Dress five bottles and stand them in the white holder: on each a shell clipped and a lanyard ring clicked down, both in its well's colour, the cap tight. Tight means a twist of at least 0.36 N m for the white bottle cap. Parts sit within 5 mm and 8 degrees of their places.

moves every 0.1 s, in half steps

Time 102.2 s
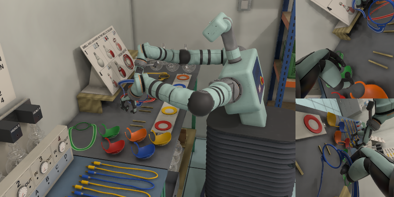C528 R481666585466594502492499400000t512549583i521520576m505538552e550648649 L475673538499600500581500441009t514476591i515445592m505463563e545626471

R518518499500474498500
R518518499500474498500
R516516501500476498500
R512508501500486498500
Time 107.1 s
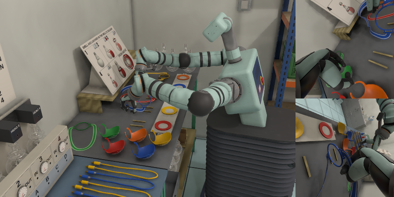C528 R484673585468595496510499401000t512549583i521520576m505538552e550654649 L475673538499600500581500441009t514476591i515445592m505463563e545626471

R501526516494504498500
R501526516496506498500e503518514
R501524516496506498500
R503522516494504498500
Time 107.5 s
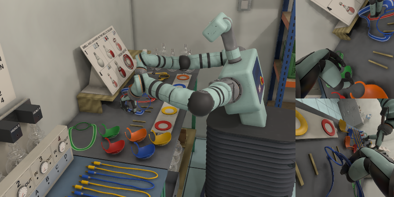C528 R483680589470595493506494400000t512549583i521520576m505538552e551659653 L475673538499600500581500441009t514476591i515445592m505463563e546626471

R505520518492504498500
R507516520492504498500
R509516521492502498500
R509514521490502497500
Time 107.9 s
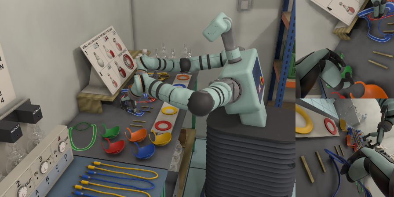C528 R484685593471595488503489401000t512549583i521520576m505538552e553665658 L475673538499600500581500441009t514476591i515445592m505463563e546626471

R507514520490502497500
R507514518492502498500
R507514518492502498500
R507514516492502498500
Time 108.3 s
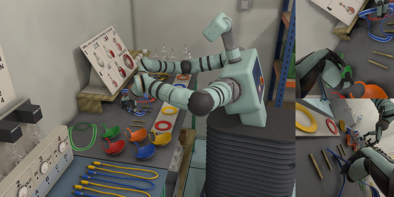C528 R485688597473595482501482402000t512549583i521520576m505538552e555670662 L475673538499600500581500441009t514476591i515445592m505463563e546626471

R507514514492502498500
R507514514492502498500
R507514514492500498500
R507514514492500498500
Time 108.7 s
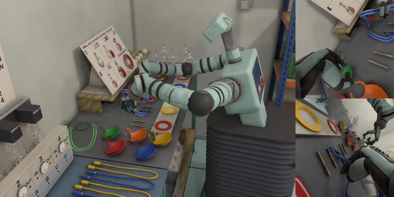C528 R486692600475594477499476403000t512549583i521520576m505538552e557675664 L475673538499600500581500441009t514476591i515445592m505463563e546626471

R507512514494502500500
R505508508496502500500
hold
hold
